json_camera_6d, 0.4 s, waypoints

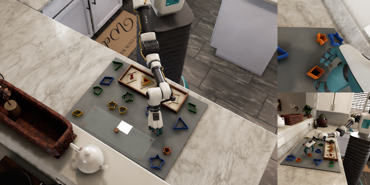R 105 202 1748, -1 53 85, 12 84 -52, 44, tips 15 17 124, 24 76 125, 7 77 125, -10 41 66, -21 39 60. Base. Camera 1642, 1 -53 -85
{"arm": {"position": [0.105, 0.202, 1.748], "rotation": [0.993, -0.098, 0.069, 0.120, 0.843, -0.525], "gripper": 0.044, "thumb": [0.015, 0.017, 0.124], "index": [0.024, 0.076, 0.125], "middle": [0.007, 0.077, 0.125], "ring": [-0.010, 0.041, 0.066], "little": [-0.021, 0.039, 0.060]}, "base": [0.000, 0.000, 0.000]}

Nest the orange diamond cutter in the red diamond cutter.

{"arm": {"position": [0.106, 0.208, 1.758], "rotation": [0.993, -0.099, 0.069, 0.120, 0.843, -0.525], "gripper": 0.032, "thumb": [0.015, 0.023, 0.124], "index": [0.024, 0.068, 0.125], "middle": [0.006, 0.068, 0.125], "ring": [-0.010, 0.041, 0.065], "little": [-0.021, 0.039, 0.060]}, "base": [0.000, 0.000, 0.000]}
